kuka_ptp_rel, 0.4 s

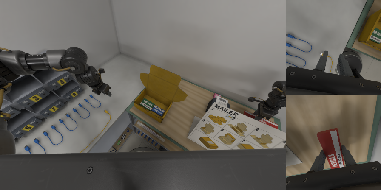R joints 74 65 -113 39 -63 12 17, 368 -792 78, -13 -18 -98, 80 -60 0, 45. L joints 93 39 -101 118 -73 -13 -38, 500 227 206, 21 -9 -97, -43 -90 0, 32. Torso joints 826. Base. Head -1 54. Camera 123 -2 712, 58 -1 -81, -2 -100 0

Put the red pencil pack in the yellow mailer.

R: PTP_REL {A1 6.17, A2 4.41, A3 2.54, A4 12.13, A5 -6.28, A6 -8.73, A7 4.45}
R: GRIP(38.6)
L: PTP_REL {A1 0.00, A2 -0.07, A3 0.00, A4 -0.08, A5 -0.01, A6 0.02, A7 0.00}
